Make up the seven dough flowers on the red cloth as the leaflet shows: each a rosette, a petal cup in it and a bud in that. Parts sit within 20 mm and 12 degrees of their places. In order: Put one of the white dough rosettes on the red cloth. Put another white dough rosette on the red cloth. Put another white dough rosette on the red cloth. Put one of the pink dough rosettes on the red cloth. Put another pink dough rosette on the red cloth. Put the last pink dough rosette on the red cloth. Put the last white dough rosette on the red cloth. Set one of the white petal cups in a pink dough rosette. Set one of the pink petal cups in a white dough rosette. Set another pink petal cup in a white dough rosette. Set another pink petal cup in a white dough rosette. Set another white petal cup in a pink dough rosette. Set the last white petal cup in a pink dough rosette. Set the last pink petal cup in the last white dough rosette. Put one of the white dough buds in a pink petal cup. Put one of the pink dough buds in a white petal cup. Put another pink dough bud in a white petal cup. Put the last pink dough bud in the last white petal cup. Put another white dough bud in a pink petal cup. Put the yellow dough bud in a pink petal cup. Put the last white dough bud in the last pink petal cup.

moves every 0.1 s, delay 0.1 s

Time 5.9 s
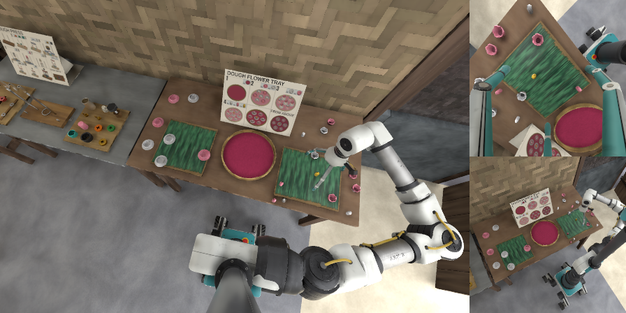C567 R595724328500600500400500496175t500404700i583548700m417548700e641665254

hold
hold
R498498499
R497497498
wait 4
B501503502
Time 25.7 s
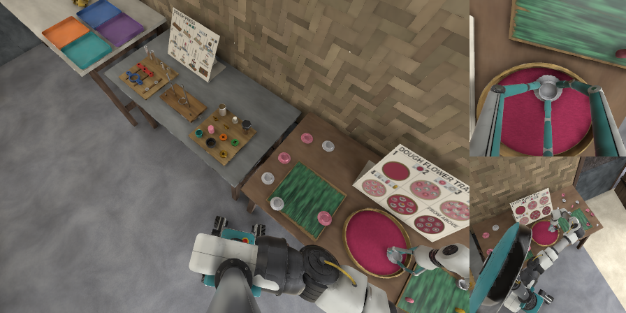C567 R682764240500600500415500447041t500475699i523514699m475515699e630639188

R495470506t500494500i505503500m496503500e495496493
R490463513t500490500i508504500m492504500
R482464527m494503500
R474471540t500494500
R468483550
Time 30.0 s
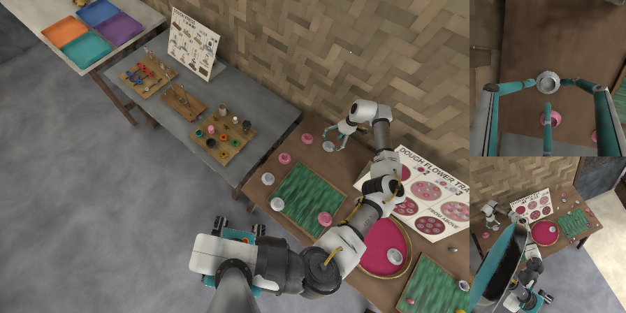C567 R631756380500600500415500447061t500463699i532518699m468519699e622675291

R498505497t500502500i498499500m502498500
R498513496i497499500
R498519496t500506499i492495498m508495498
R499520498t500503500i498499500m502499500
R499518499t500504500i496497500m505498500
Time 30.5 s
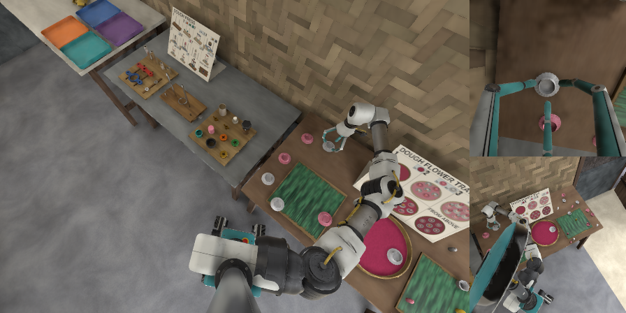C567 R631760379500600500415500447051t500467699i527516698m473515698e621676290

R499513499t500499501i503502501m497502501
R498508499
hold
hold
hold
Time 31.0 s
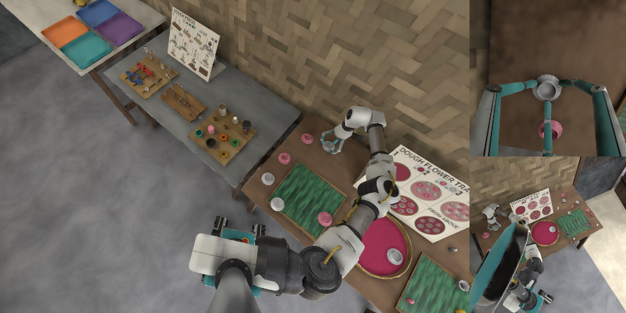C567 R631766379500600500415500447054t500467699i529517699m471517699e620679291

hold
Rt500505500i496498500m504498500
hold
Rt500505500i496498500m504498500
Rt500505500i496498500m504498500
Rt500505500i496498500m504498500
Rt500505500i496498500m504497500
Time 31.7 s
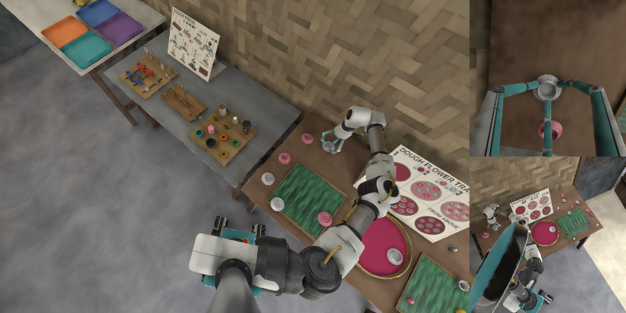C567 R631766379500600500415500447043t500473699i524514699m475515699e620679291

R499493499t500499500i497498500m499500500
R499483499t500503499m503497499
R499473499t500508498i493495498m509494498
R498466499t500512497i490494497m514492496
R498470498t500509498i491495497m511494497
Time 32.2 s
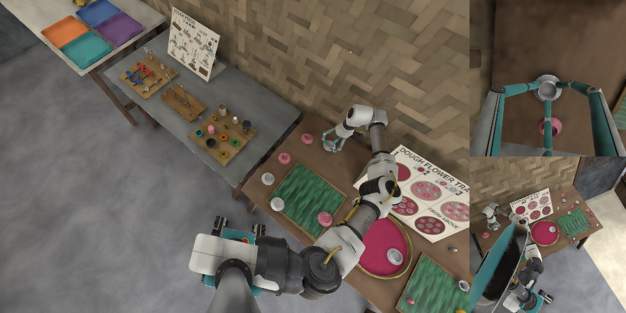C567 R631762379500600500415500447039t500475699i522513699m476514699e621677290

R499481498i491495497
Rt500507498
R499496500m510493497
hold
hold
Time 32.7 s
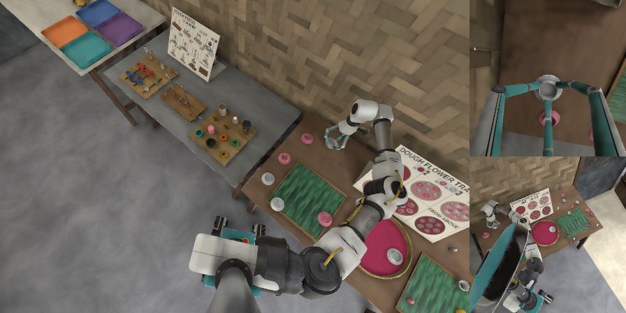C567 R631754379500600500415500447038t500476699i522513699m477514699e623674290

R499490492
R500482482
R501480466
R503485451
R504492440
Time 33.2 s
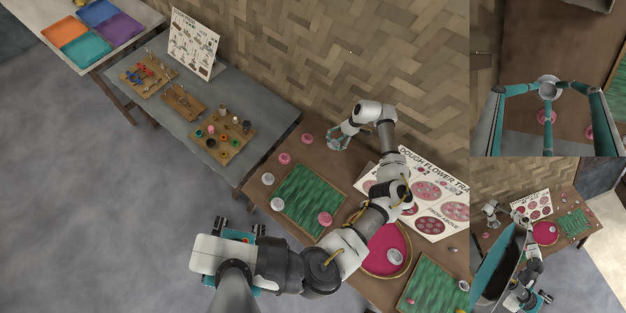C567 R632750374500600500415500447038t500476699i522513699m477514699e627673284

R504496435
R504498433t500509498i489494497m512492496
R504498433t500510498i487493496m513491496
R504498433i486493496m514491496
R504498433
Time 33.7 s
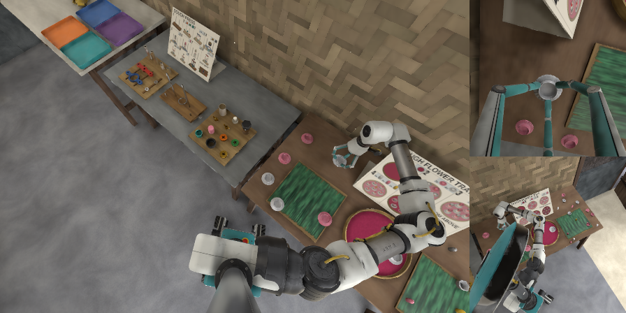C567 R634749348501600501415501447038t500476699i522513699m477514699e639670258

R503498433
R504498433t500511497
R504498433
R504499433t500509497i488494496m513492496
R504499433t500507498i491495497m510493497
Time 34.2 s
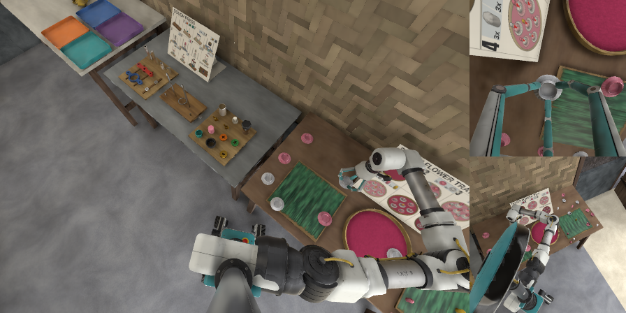C567 R636748320501600500415501447038t500476699i521513699m477514699e643661231

R504498433
R504498433e487463443
R504498433t500507499e483463444
R504498433500500500500e480465448
R504498433e476465449
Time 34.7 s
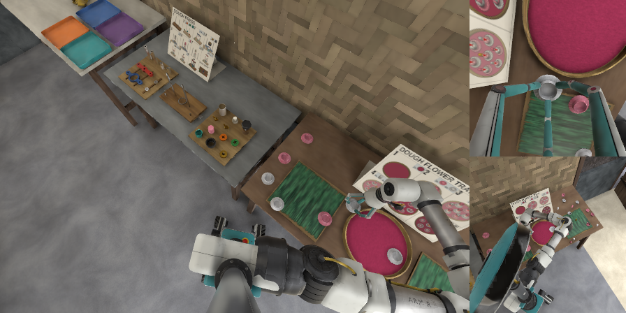C567 R638748291500600500415500447038t500476699i521513699m477514699e639645207

R504498433
R504500433
R504501434
R504505437e471478463
R502514448
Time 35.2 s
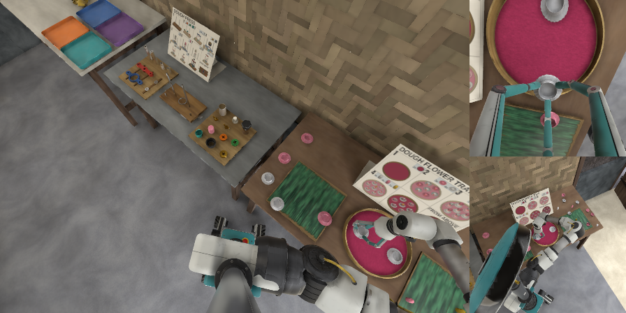C567 R641749263501600500415501447038t500475699i521513699m477514699e627630186

R502522462
R501527479
R501526491
R499523498
R499519499i492495498m511495497
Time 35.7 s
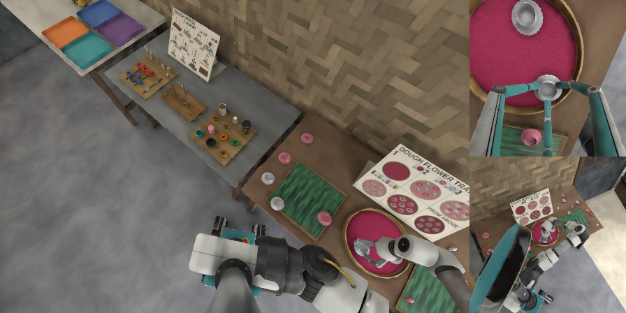C567 R642758248500600501415501447038t500475699i521513699m477514699e623628181

R499513500
R499509500
hold
hold
hold
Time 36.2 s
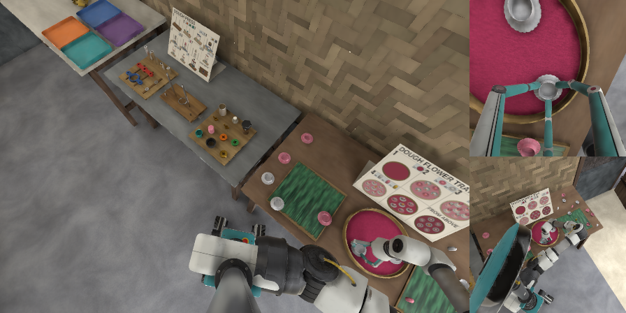C567 R642764248500600500415500447038t500476699i522513699m477515699e626630184

Ri490496497m510493497
hold
hold
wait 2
R498500501
R498500502
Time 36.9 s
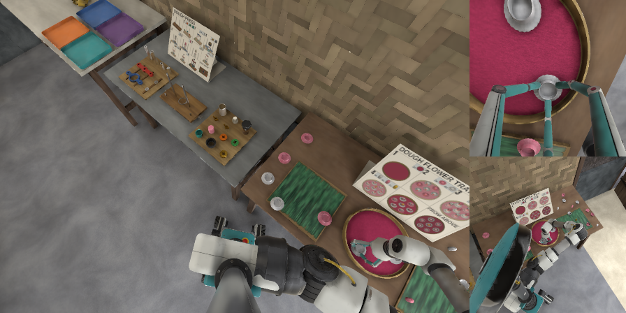C567 R642764248500600500415500447038t500476699i521513699m477514699e626630184

hold
R499499501
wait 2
Rt500504499i496497499m505497499
R499498500t500499500i500500501m501500500
Ri501501500m499500500
R499497500t500498500i501501500m499501500
R498491500t500498500i502501499m498501500
R498483501t500497500i502501500m498501500e494498491
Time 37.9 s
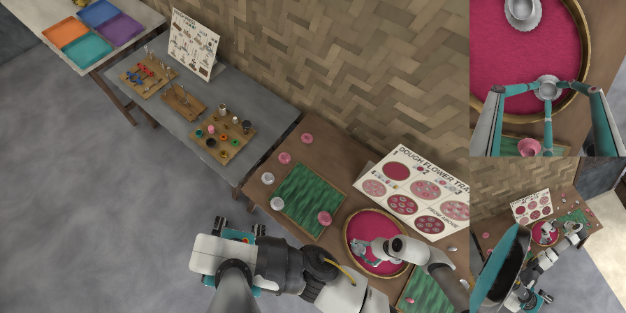C567 R642764248500600500415500447042t500474700i523514699m476515700e626630184

R496471506t500491500i507504500m493503500
R494463514500499500500t500490500i508504501m493503500
R488464530500498500500t500493500
R483472545i503501500
R479483557500498500500
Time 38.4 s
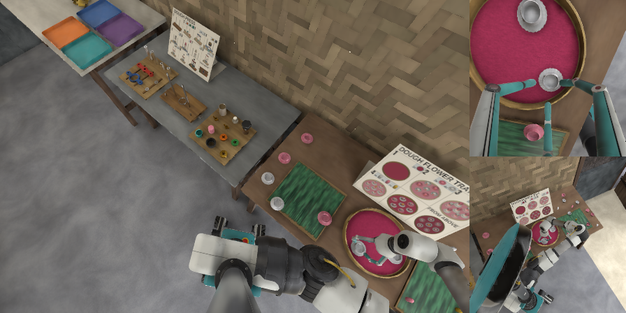C567 R641753253501600501416501446060t500463700i531518700m468519700e623628182

R477492562500498500500e529527538
R476497563500498500500e530534542
R476498564500498500500
R476498563500498500500
R474499563500498500500
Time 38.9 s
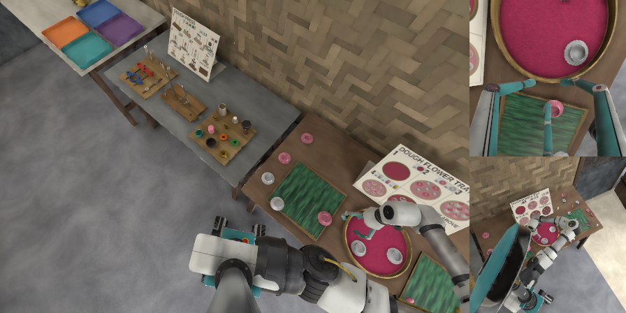C567 R631749278500600500417501444061t500463700i532518699m468519700e635638197

R470499561500498500500
R466499558500498500500
R460499554500498499500
R455499550500498499500
R449499544500497499500
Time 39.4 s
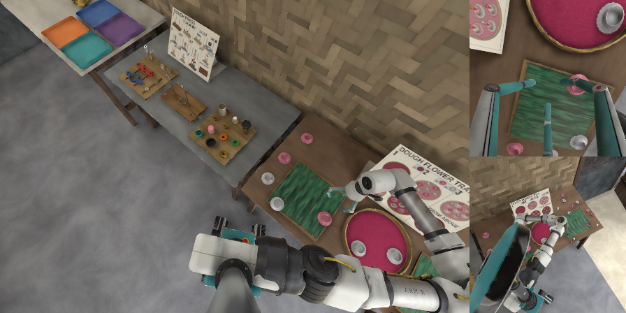C567 R619749303500600500419500441061t500463700i532518699m468519700e643655221

R445498539
R441498531501498500500e495525551
R438499526501498500500e493522549
R436499520501498500500e490519549
R434499517500498500500
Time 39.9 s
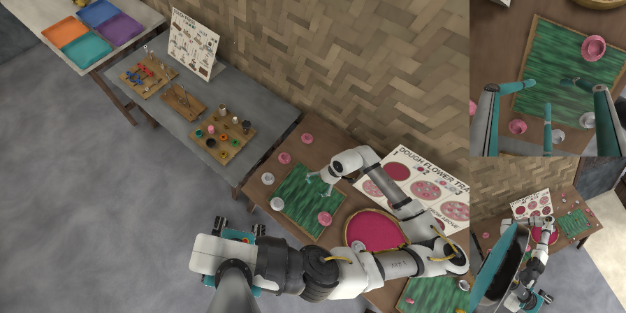C567 R596749320501600500421501439061t500463700i532518699m468519700e642669245

R433499515500498500500
R433499514500497500500
R433499514
R434499514500498500500
R435500513500498500500
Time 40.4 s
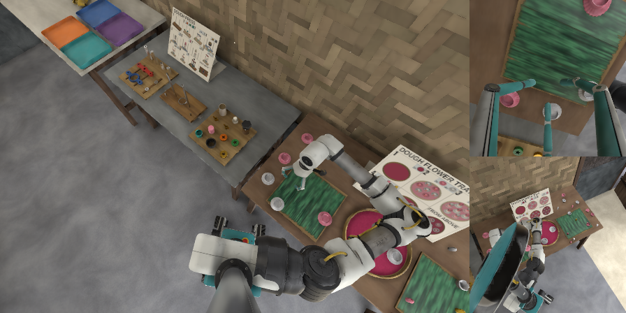C567 R568749327501600500423501436061t500463700i532518699m468519700e634678269

R440503512500498500500
R450508509500498500500
R464513507501498500500
R479516504
R491515501
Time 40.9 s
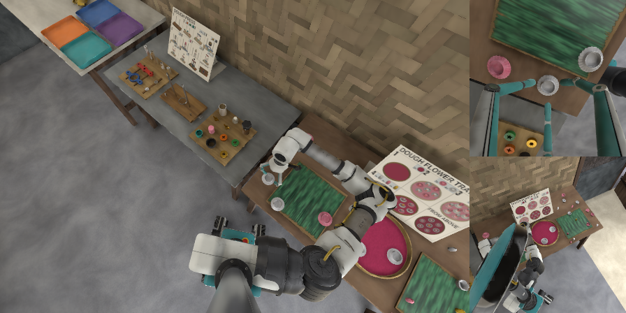C567 R545752331501600500425501434061t500463700i532518699m468519700e621686288

R497510499
hold
hold
hold
hold
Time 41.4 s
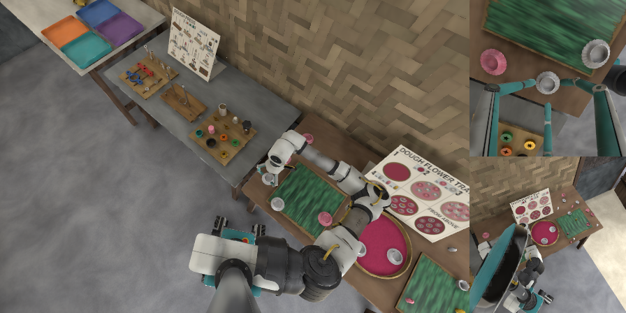C567 R543756332501600500425501433061t500463700i532518699m468519700e619689288

hold
hold
R499499499
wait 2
R499507499499500500500t500501500i499499500m501499500
R499514499499500501500t500505499i494496499m507496499
R499520499t500502500i498499500m502499500
R499520499t500503500i497499500m503498500
R499517498t500500501i501501501m499500501
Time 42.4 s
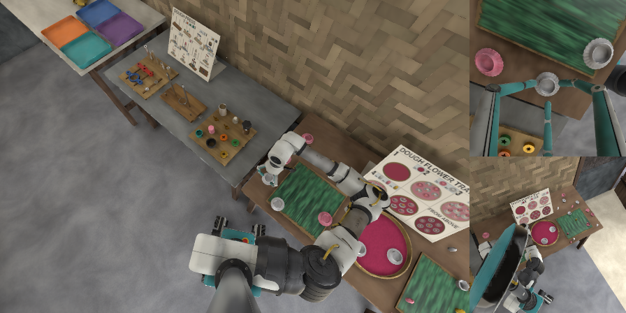C567 R543760332500600500425500433053t500466699i528516699m472516699e619690287

R499514499
R499508499m499500500
R499504499
hold
hold
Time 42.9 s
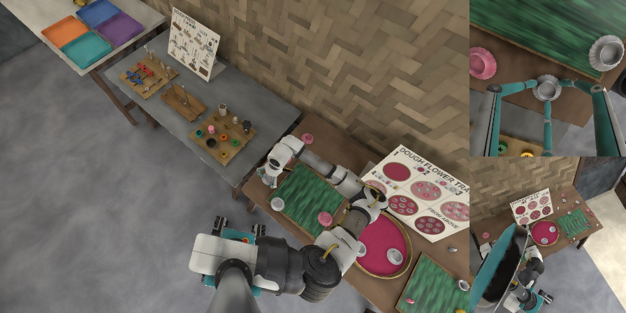C567 R543766332500600500425499433054t500466700i529517700m471516700e619693286

hold
Rt500506500i495497500m505498500
hold
Rt500506500i495497500m505498500
Rt500506500i495497500m504497500
Rt500506500i495497500m504497500
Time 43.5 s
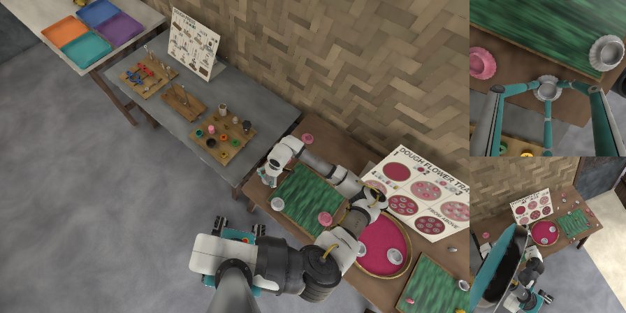C567 R543766332500600500425499433043t500473700i524514700m476514700e619693286

Rt500501500i495497500m500499500
R499494499t500505498i495497498m505497498
R499484500t500509497i490494496m511494496e503491502
R499474500t500510497e504486504
R499467500i490493497
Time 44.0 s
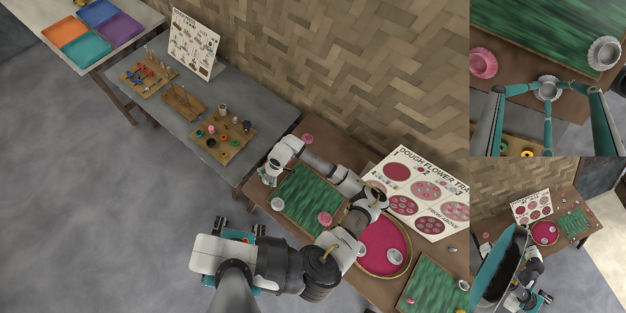C567 R543763332500600500425499433039t500475699i522513699m477514699e619692286

R499471499t500508498
R499481499m509493498
hold
hold
hold
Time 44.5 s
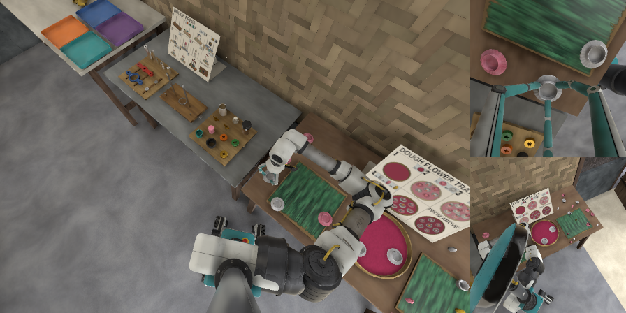C567 R543755332500600500425499433038t500475699i522513699m477514699e620687288

R505490498
R514482495
R530480491
R543485486
R555492483
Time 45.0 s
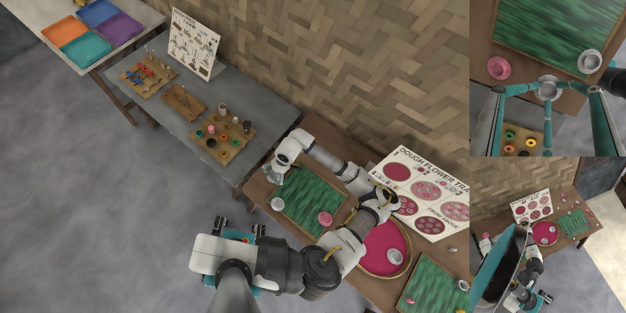C567 R550750330500600500425500433038t500475699i522513699m477514699e624685285

R561496482
R564498481
R565498480
R564498477m510494497
R563498475
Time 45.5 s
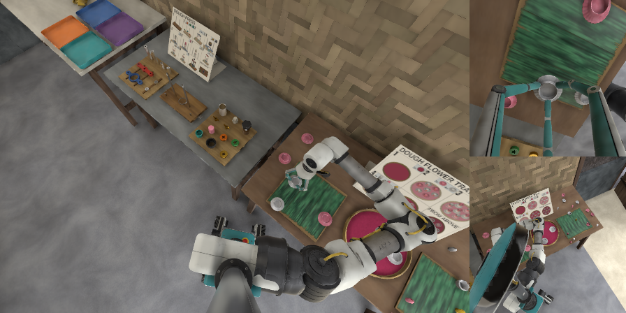C567 R576749322499600500426499433038t500475699i522513699m477514699e637677262

R561498472
R560498470500500499500
R559498466
R557498464
R555498460
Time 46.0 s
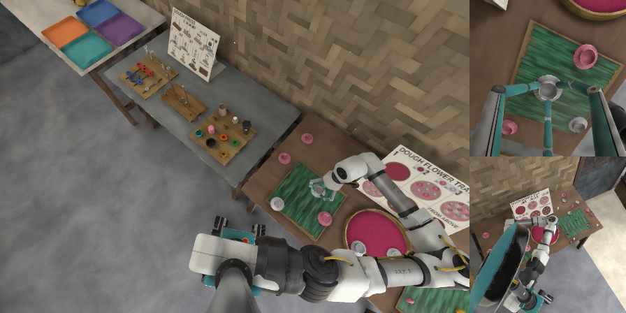C567 R602748310500600500426500433038t500475699i522513699m477514699e643664235

R553498458
R551499455
R550499454e488465446
R549498453e485467451
R548498453e483470454
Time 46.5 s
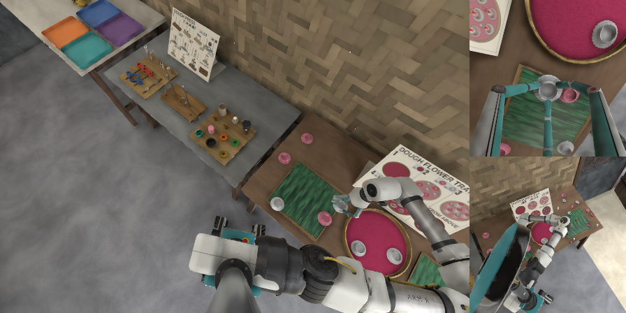C567 R625749292500600500426500433038t500475699i522513699m477514699e641649212

R548499452e482471459
R549498452e482475464
R549498452
R549498452
R547501453
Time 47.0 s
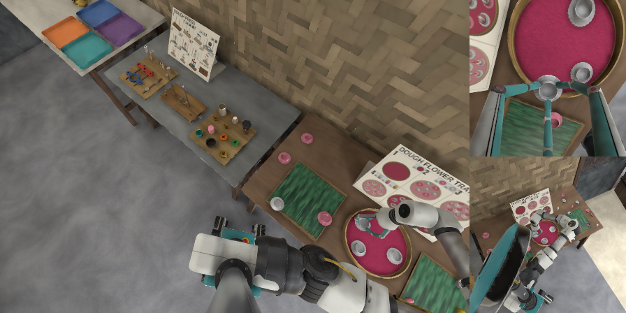C567 R647748272500600500426500433038t500475699i522513699m477514699e633636195

R545505456
R536514464
R526522473e500508496
R514526485
R506526494
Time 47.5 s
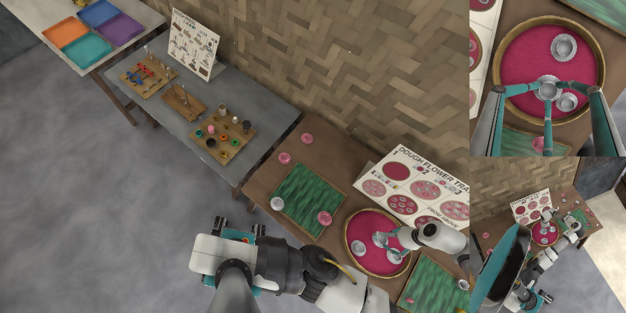C567 R663754256500600500426500433038t500475699i522513699m477514699e629633188

R501522498500500499500
R499518500
R498513500
R498509500
hold
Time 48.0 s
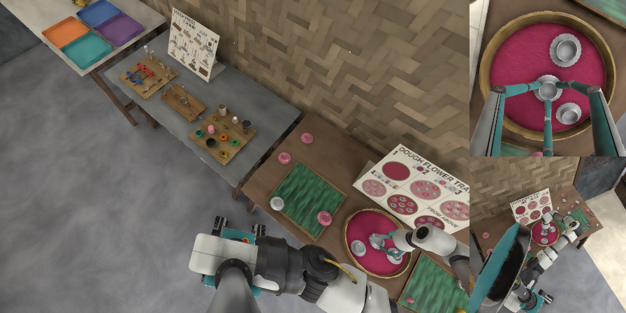C567 R664763256500600500426500433038t500475699i522513699m477514699e631636191

hold
hold
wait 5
Rt500504500i495496499m505497499
R499498501t500499500i500500501m500500501
Ri501501500m499500500
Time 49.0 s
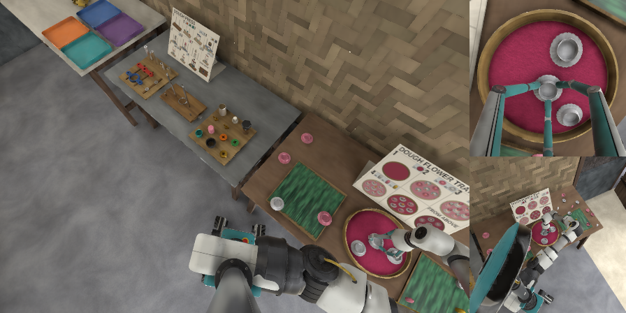C567 R664764256500600500426500433039t500475700i522513700m477514699e631637191

R499496500t500499500i501501500m499501500
R498490500t500498499i502501499m498501499
R497482500t500497500m498501500
R494471505t500491500i507504500m493504500
R489463511t500491500i508504500m493504500
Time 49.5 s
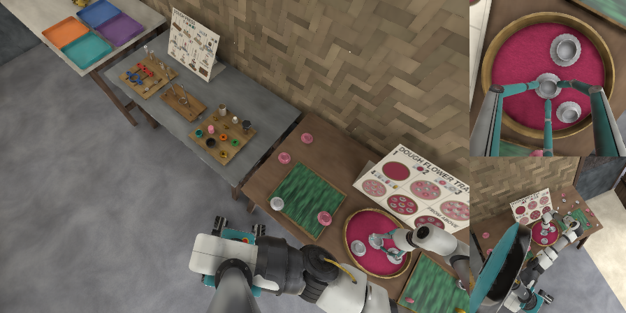C567 R664760256501600500426500433045t500471699i525515699m475515699e631636190

R478464523t500493500m494503500e498497498
R466471535
R459482544
R455491548
R454497550
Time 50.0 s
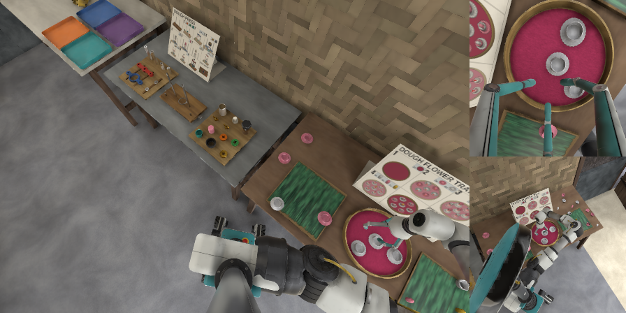C567 R653748268501600500426501433062t500463699i532519699m468519700e630634191

R453499550
R453499550
R453499550
R453499549
R453499549
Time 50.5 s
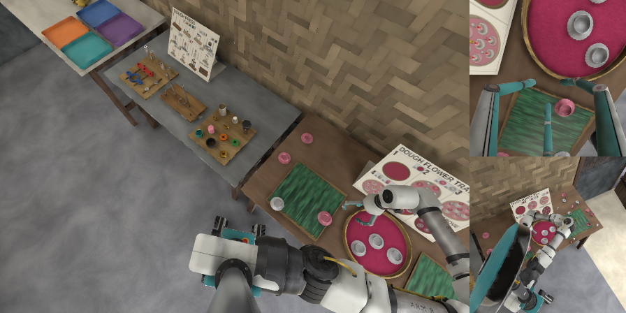C567 R633748290501600500426500433062t500463699i532519699m468519700e638643205

R453499549
R453499549
R453499549
R454499549e501533558
R454499549
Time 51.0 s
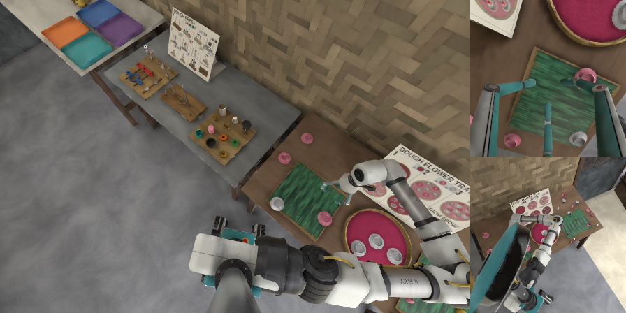C567 R614748311500600500425500433062t500463699i532519699m468519700e643659226

R453498549
R453498549
R453499549
R454499548
R453499548
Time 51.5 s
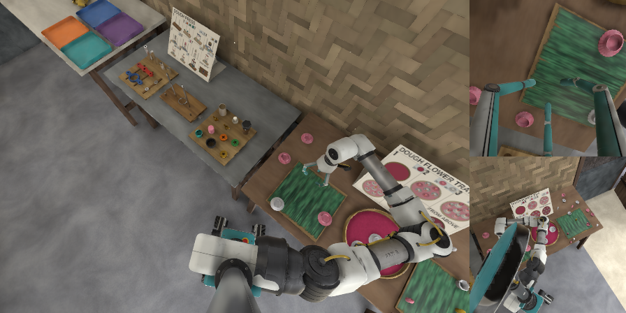C567 R594748332500600499425500433062t500463699i532519699m468519700e640672254

R453499548
R453499548
R455500547
R458502544
R466507536
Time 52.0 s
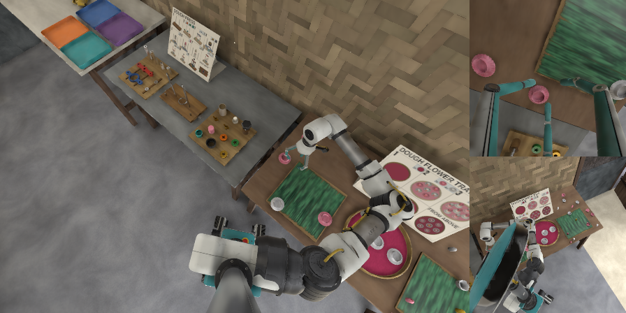C567 R575749353500600499425500433062t500463699i532519699m468519700e628680279

R474513525
R485515514
R493515505
R498510501
hold
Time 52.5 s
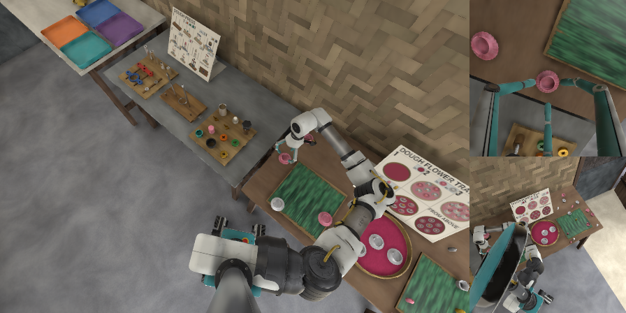C567 R567754361500600499425500433062t500463699i532519699m468519700e620683290

hold
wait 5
R499499498
hold
hold
hold
